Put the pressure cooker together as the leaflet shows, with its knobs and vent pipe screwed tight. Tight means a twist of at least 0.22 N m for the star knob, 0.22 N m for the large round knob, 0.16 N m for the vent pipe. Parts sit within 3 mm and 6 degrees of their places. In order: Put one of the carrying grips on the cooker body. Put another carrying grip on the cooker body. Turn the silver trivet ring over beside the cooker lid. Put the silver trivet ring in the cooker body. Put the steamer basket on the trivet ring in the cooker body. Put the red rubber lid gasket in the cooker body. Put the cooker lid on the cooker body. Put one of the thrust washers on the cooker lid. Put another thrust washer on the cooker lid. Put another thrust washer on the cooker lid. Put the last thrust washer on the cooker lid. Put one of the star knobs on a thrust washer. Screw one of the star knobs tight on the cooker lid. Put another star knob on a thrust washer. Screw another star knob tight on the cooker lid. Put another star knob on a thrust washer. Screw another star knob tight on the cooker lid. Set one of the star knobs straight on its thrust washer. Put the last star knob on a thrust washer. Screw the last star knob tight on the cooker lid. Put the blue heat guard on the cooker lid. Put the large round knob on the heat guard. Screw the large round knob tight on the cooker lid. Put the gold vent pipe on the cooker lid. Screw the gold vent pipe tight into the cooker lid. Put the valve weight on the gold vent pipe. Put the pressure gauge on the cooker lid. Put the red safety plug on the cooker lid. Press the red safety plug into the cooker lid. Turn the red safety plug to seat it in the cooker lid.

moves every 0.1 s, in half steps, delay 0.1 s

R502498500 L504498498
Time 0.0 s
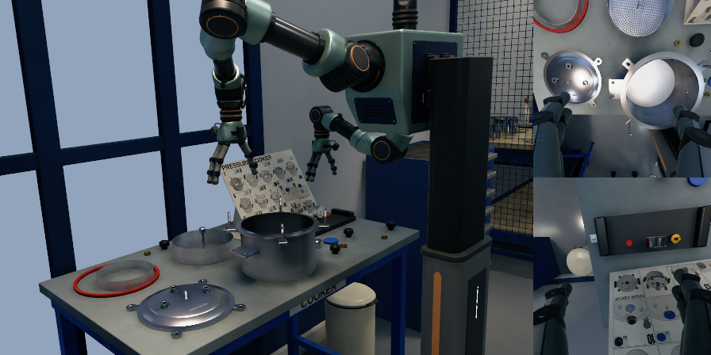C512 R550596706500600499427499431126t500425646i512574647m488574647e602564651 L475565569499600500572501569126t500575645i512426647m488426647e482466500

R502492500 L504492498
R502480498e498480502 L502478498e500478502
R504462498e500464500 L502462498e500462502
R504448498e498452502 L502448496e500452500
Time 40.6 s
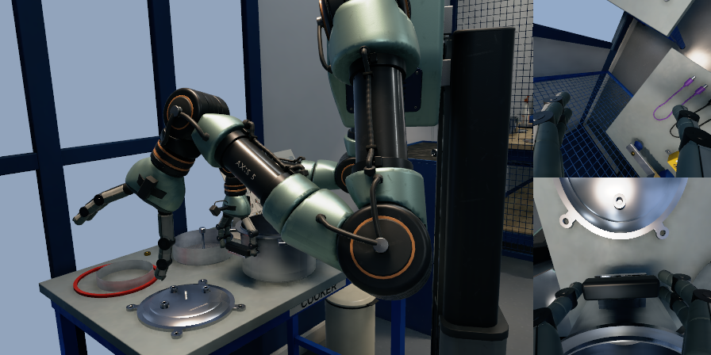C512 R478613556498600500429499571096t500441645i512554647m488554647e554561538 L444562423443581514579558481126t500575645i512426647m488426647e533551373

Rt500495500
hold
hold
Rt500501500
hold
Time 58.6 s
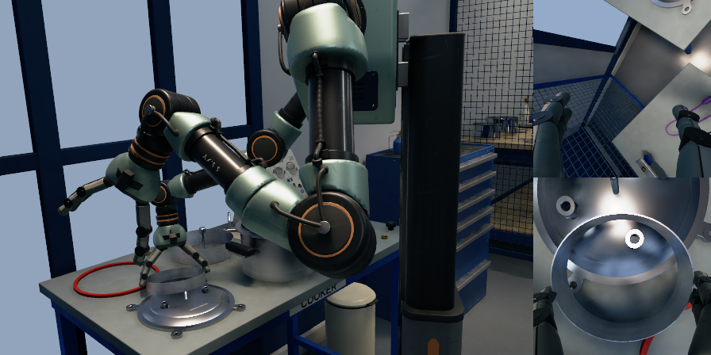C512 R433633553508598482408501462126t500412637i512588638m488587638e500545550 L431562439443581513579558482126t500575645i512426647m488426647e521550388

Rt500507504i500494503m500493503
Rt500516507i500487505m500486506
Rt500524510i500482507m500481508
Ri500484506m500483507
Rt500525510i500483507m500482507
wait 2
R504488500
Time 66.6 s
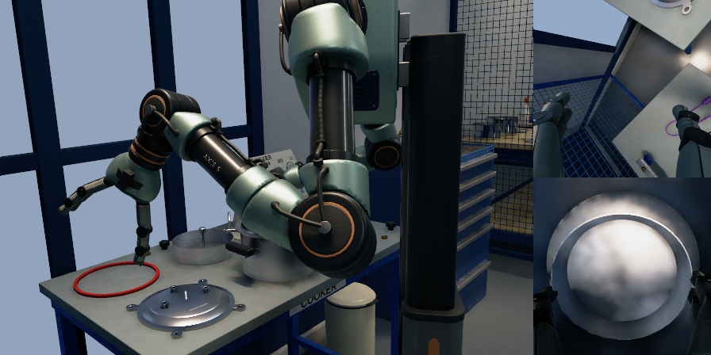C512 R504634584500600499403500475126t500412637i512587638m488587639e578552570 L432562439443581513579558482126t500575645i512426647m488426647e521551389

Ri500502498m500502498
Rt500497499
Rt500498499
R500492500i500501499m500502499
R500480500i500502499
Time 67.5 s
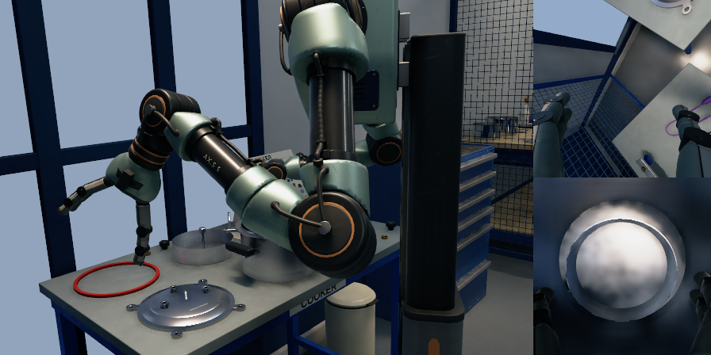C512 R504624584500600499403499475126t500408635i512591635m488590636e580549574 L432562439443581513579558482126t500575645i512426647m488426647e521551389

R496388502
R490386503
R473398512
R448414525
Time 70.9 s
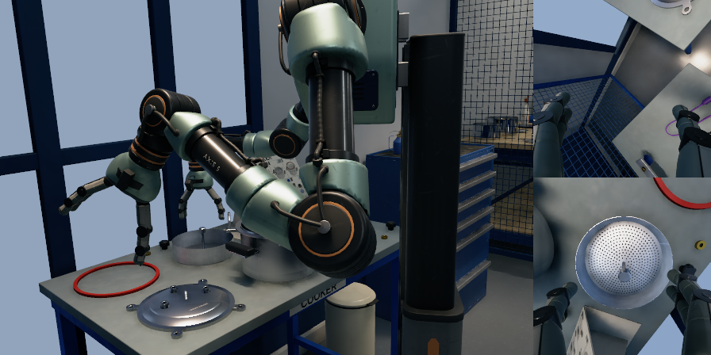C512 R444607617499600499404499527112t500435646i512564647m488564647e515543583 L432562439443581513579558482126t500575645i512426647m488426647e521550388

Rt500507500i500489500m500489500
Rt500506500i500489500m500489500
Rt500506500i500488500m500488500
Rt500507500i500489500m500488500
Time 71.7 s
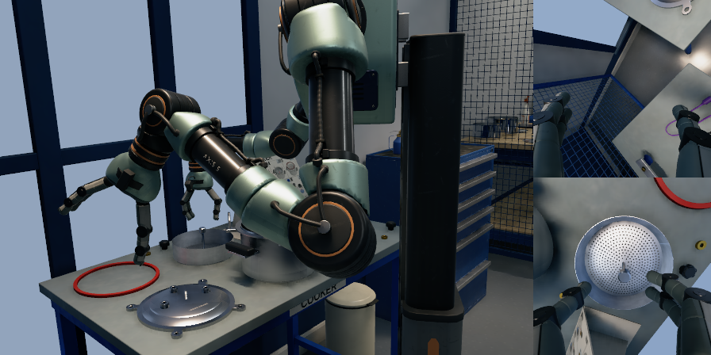C512 R444608617499600499404499527067t500453646i512537647m488537647e515543583 L431562439443581513579558482126t500575645i512426647m488426647e521550388

Rt500509500i500496500
Rt500501500i500498500m500499500
Rt500507499i500492499m500493499
Rt500505500i500499500m500499500
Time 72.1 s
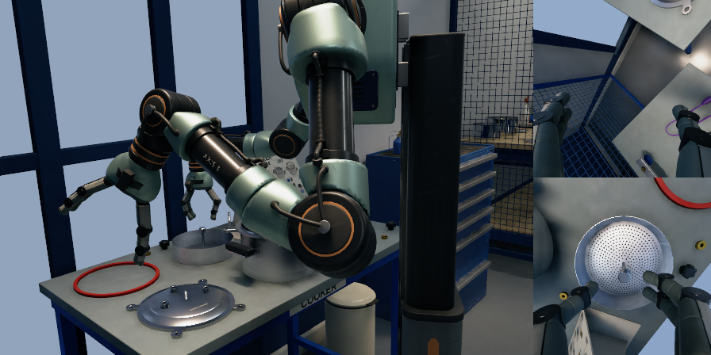C512 R444608617499600499404499527057t500460646i512534647m488534647e515543583 L432562439443581513579558482126t500575645i512426647m488426647e521550388

R500508500
R500522502
R502534504
R502542504
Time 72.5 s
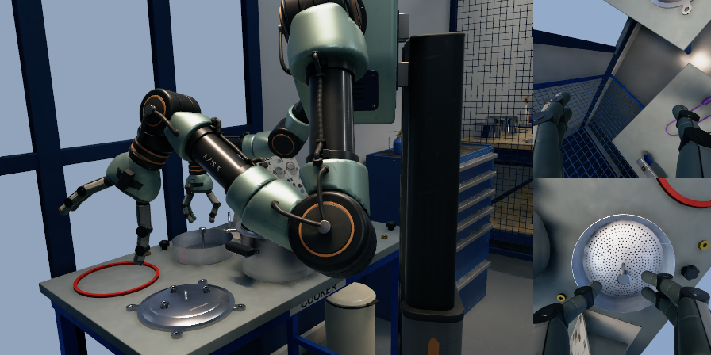C512 R444611617499600499404499527050t500466646i512533647m488533647e514543583 L432562439443581513579558482126t500575645i512426647m488426647e521550388

R502540502
R502528500
R502514500500500502500
hold
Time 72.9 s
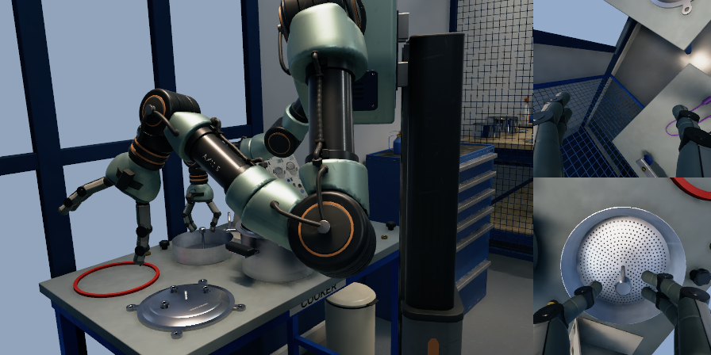C512 R444618618499600499404500527050t500466646i512533647m488533647e512542582 L431562439443581513579558482126t500575645i512426647m488426647e521550388

hold
hold
Rt500505500i500495500m500495500
R502498498
Rt500505500i500494500m500495500
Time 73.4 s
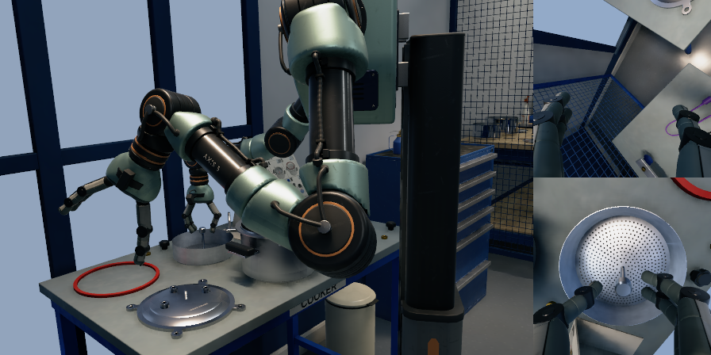C512 R444619618499600499404499527048t500467646i512532647m488532647e512542582 L432562439443581513579558482126t500575645i512426647m488426647e521550388

Rt500505500i500494500m500495500
Rt500505500i500494500m500495500
Rt500505500i500494500m500495500
Rt500505500i500494500m500495500
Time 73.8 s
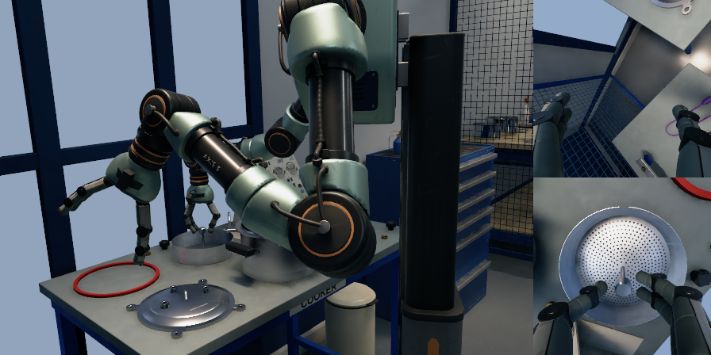C512 R444619618499600499404499527035t500473646i512525647m488525647e512542582 L431562439443581513579558482126t500575645i512426647m488426647e521550388

Rt500505500i500494500m500495500
Rt500505500i500494500m500495500
Rt500505500i500494500m500495500
Rt500505500i500494500m500495500
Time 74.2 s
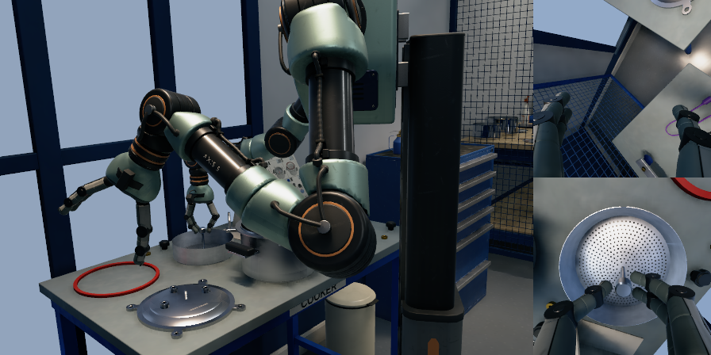C512 R444619618499600499404499527022t500479646i512518647m488520647e512542582 L431562439443581513579558482126t500575645i512426647m488426647e521550388

Rt500505500i500494500m500495500
Rt500505500i500494500m500499500
Rt500506498i500495498m500495498
Rt500514494i500489495m500489496
Rt500520490i500485492m500483493
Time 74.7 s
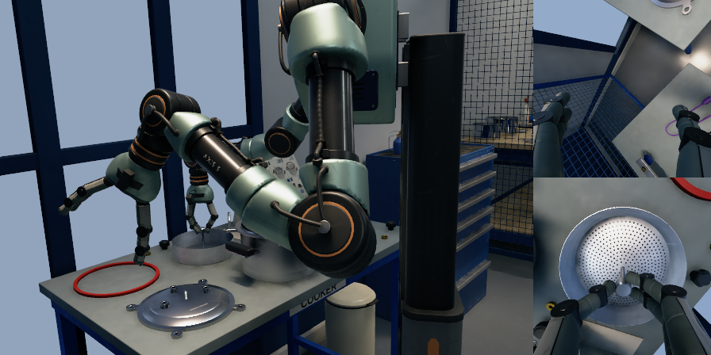C512 R444619618499600499404499527014t500484646i512512648m488516647e512542582 L432562439443581513579558482126t500575645i512426647m488426647e521550388

R502496500t500516492i500488494m500487495
R502484500t500517493i500487495m500486495
R502468500500502500500i500488495
R504448500500504500500t500517492i500487495m500484494
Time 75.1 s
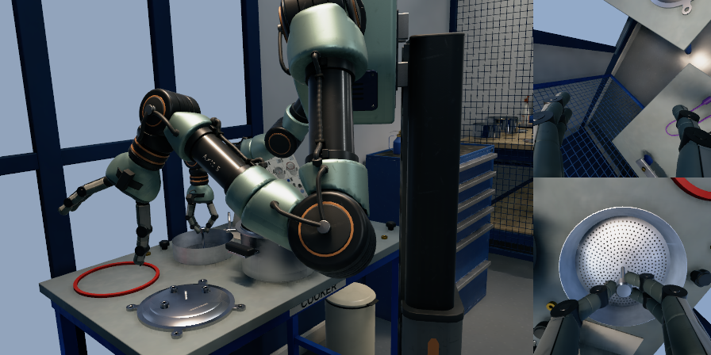C512 R444618618499600499404499527011t500485645i512511646m488515647e512542582 L431562439443581513579558482126t500575645i512426647m488426647e521550388

R508426499500510500500t500519491i500486494m500482493
R516406501500524500500t500522489i500484493m500480492
R524392504500538500500t500523488i500484492m500480491
R537392513500550500500
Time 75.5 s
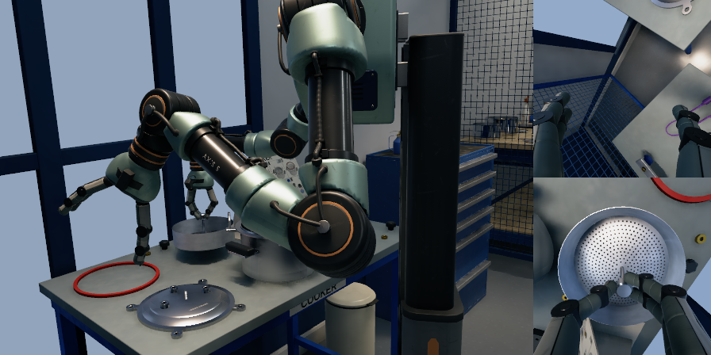C512 R445604618498600499406499535010t500485645i512510646m488515647e517543585 L431562439443581513579558482126t500575645i512426647m488426647e521550388

R546394522500560500500
R556402527500564500500
R560408525498562500500
R566410524498558500500
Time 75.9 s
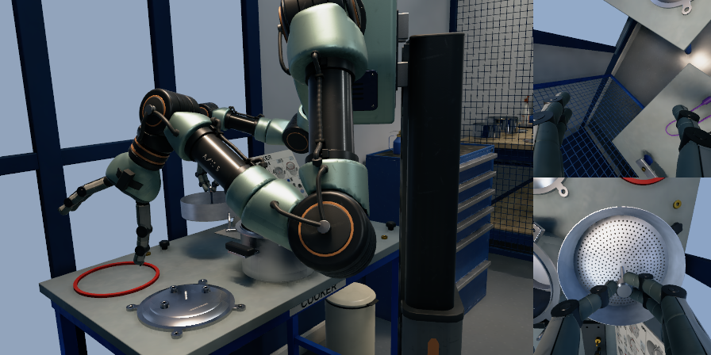C512 R454583622498600500428498569010t500486645i512510646m488515647e527540595 L431562439443581513579558482126t500575645i512426647m488426647e521550388

R568414522498552498500
R561426517498538498500
R551434515500526500500
R535450511500516500500
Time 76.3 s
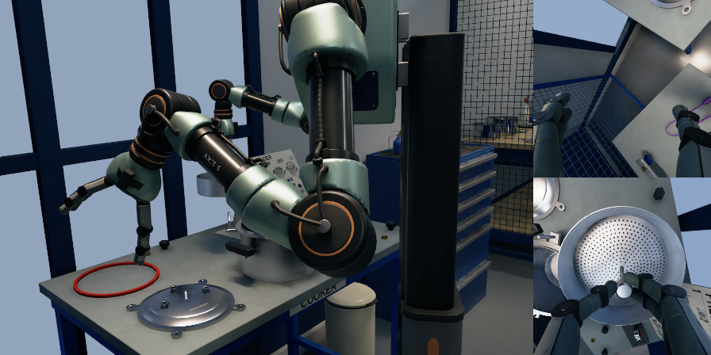C512 R467566626498600500457499590009t500486645i512510646m488516647e540530608 L432562439443581513579558481126t500575645i512426647m488426647e521550388

R524466506
R512482501t500522489i500485494m500479491
hold
R502494498
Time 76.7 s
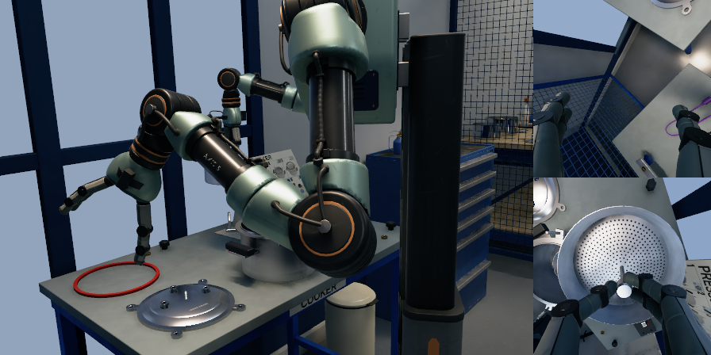C512 R472559628498600501463499593009t500486645i512510646m488515647e546522614 L432562439443581513579558481126t500575645i512426647m488426647e521551389

hold
hold
hold
R504496496
R504496496
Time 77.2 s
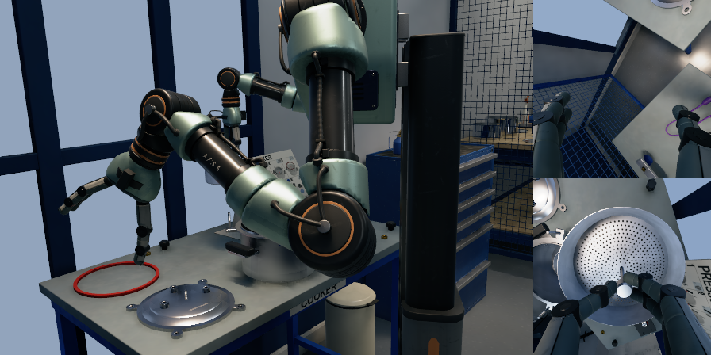C512 R472559628498600500463499593009t500486645i512509646m488515647e546522614 L432562439443581513579558482126t500575645i512426647m488426647e521550388

hold
hold
B499501498
B494510487
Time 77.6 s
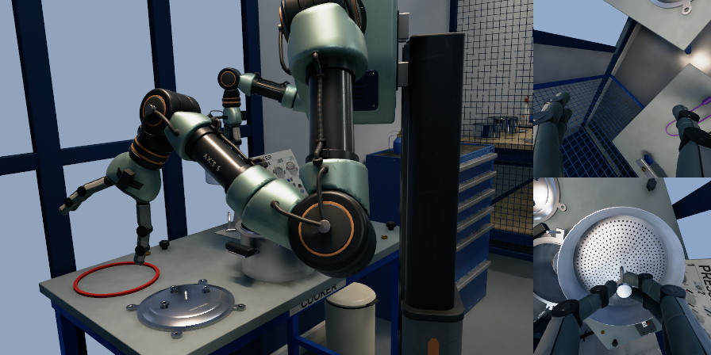C512 R472559628499600500463499593009t500486645i512509646m488515647e547522614 L432562439443581513579558481126t500575645i512426647m488426647e521550388

R504494496 B488523471
B483533459
B484532460
B488522472
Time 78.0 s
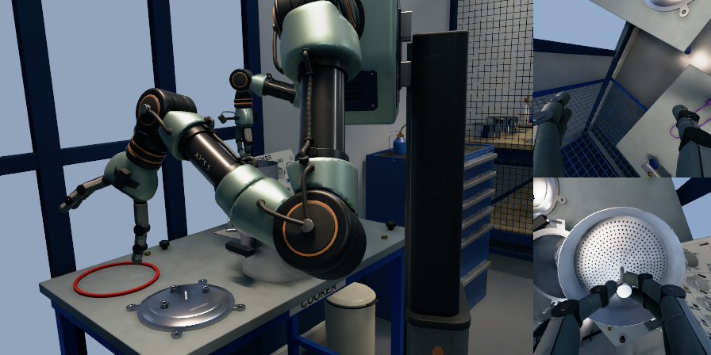C512 R485560626499600500470500596009t500486645i512509646m488516647e559521606 L430562441444581517578558476126t500575645i512426647m488426647e517550381

hold
hold
hold
hold
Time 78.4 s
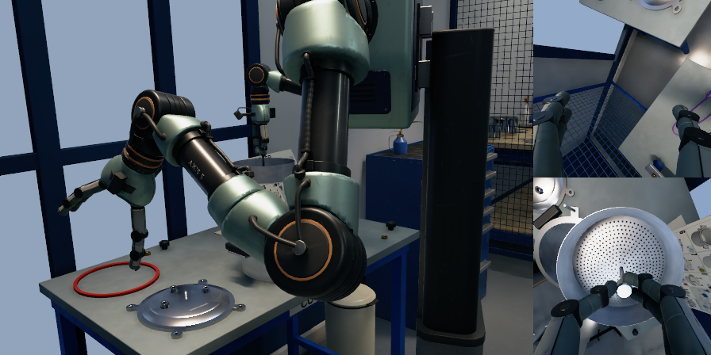C512 R494558619498600501475498597009t500486645i512509646m488516647e566522599 L431562436445581521576559472126t500575645i512426647m488426647e514551378

hold
hold
hold
hold
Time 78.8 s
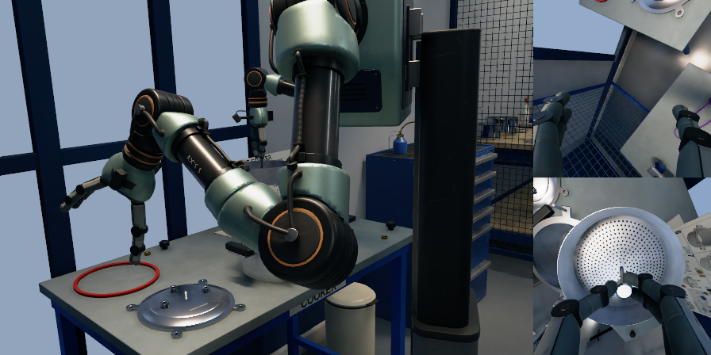C512 R493559623499600500475499597009t500486645i512509646m488516647e567521600 L430562440445581520576558472126t500575645i512426647m488426647e513550378

hold
hold
R502510504
R506518501i500486494m500478490
